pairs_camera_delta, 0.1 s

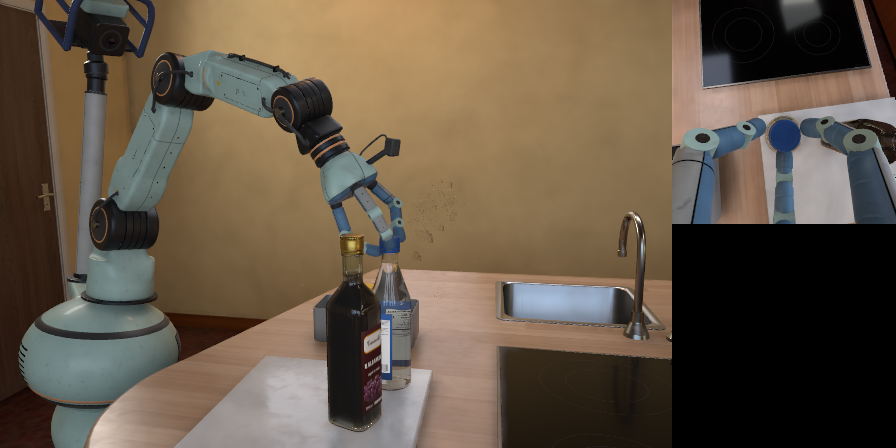R 75 27 871, 51 85 -8, -72 38 -58, 34, tips 0 -29 146, 24 13 147, -16 10 146. Camera 1320, -2 -99 -16

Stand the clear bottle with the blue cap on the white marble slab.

position x=+0 y=+0 z=+0 rotation rx=+0.0 ry=+0.0 rz=-0.1 grip=+46 thumb thumb_x=+0 thumb_y=-18 thumb_z=+0 index index_x=+18 index_y=+10 index_z=+0 middle middle_x=-28 middle_y=+15 middle_z=+0
